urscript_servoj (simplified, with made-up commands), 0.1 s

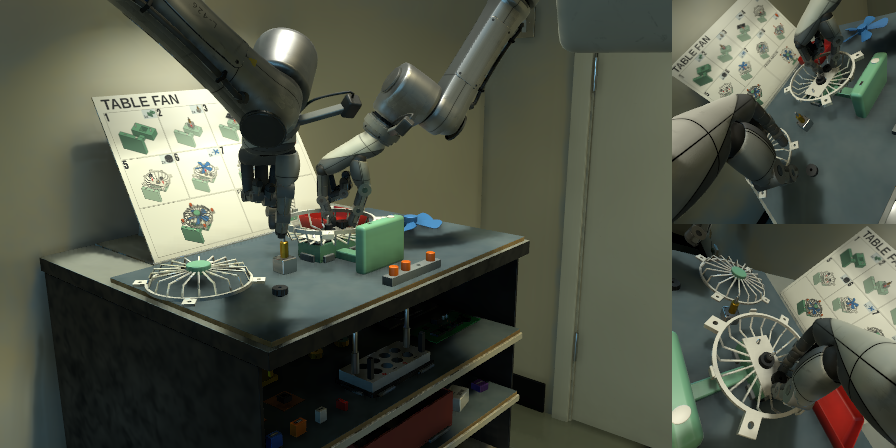R joints 80 39 -125 92 0 -17 106, 631 -63 62, 0 0 -100, 72 70 0, 6, tips 16 35 134, 18 66 136, 7 48 68, -11 47 60. L joints 78 55 -125 125 2 -51 114, 520 145 112, 0 0 -100, -94 35 0, 17, tips 15 -27 134, 16 -74 136, 7 -47 80, -11 -43 71. Torso joints 835. Camera -245 675 346, 75 -62 -25, -64 -77 -2
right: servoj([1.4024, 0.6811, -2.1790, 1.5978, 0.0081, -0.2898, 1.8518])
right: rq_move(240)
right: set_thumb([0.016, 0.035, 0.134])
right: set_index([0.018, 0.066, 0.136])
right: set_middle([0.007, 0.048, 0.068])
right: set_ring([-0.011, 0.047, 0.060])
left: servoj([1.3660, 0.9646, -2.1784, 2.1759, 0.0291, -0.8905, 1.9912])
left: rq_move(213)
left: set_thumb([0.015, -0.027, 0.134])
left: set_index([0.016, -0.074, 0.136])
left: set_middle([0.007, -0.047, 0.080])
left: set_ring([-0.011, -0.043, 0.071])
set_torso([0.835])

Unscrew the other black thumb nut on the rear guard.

right: servoj([1.4028, 0.6813, -2.1793, 1.5960, 0.0095, -0.2874, 1.8516])
right: rq_move(255)
right: set_thumb([0.016, 0.040, 0.133])
right: set_index([0.018, 0.061, 0.135])
right: set_ring([-0.011, 0.046, 0.060])
left: rq_move(212)
left: set_thumb([0.014, -0.027, 0.134])
left: set_ring([-0.011, -0.044, 0.070])
